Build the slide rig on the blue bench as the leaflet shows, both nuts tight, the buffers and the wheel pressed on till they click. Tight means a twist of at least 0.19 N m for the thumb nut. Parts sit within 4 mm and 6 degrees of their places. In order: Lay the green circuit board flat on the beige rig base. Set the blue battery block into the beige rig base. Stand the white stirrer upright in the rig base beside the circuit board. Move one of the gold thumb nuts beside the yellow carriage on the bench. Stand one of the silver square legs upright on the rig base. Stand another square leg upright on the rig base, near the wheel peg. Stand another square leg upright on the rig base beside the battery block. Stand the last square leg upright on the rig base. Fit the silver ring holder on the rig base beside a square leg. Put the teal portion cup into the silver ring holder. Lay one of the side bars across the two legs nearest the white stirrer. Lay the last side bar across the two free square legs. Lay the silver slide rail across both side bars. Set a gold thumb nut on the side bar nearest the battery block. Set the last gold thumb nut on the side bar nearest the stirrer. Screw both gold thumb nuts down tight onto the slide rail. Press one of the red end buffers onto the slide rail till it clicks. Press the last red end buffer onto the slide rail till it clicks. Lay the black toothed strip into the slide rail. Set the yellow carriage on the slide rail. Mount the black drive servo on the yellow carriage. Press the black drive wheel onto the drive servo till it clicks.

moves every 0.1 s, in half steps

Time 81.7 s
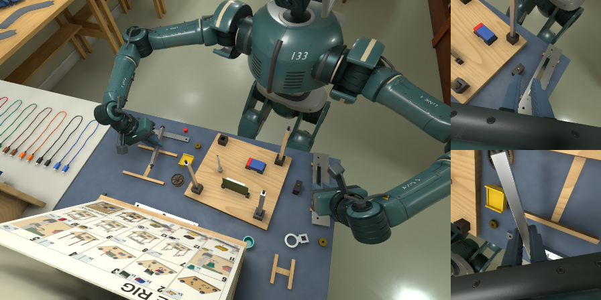C559 R432682366543590504411543484011e416626439 L554655314494576564600500510017e623611315

R584470510460470468500
R582468508457472470500
R580470510455474472500
R582470510453474474500
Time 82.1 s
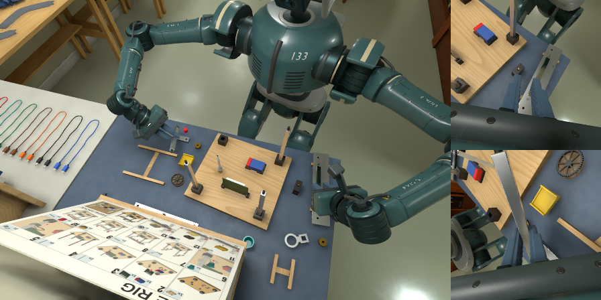C559 R449675369563577490429551452011e416628450 L554655314494576564600500510017e623612315

R582468510451476475500
R580466510449478475500
R578466510447480477500
R578468510447484479500
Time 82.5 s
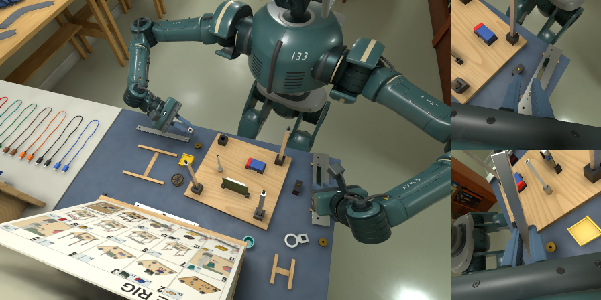C559 R465668371578559477447540425011e417631459 L554655314494576564600500510017e623612315

R578468510447486483500
R578468510447488483500
R574470510447492485500
R566476509453494488500
